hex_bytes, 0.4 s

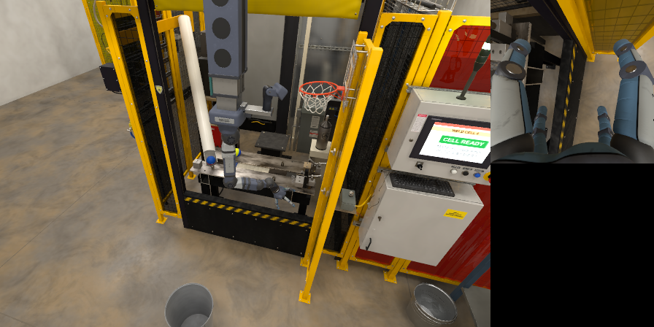R 308 1345 1369, 56 80 20, -67 58 -47, 150, tips 0 -86 147, 86 0 147, 0 86 147, -86 0 147. Base. Camera 2207, 0 60 80, 100 -1 0

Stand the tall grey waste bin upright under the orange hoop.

4888826D1AB57296D2000800800800800800800800800800800800800800800800
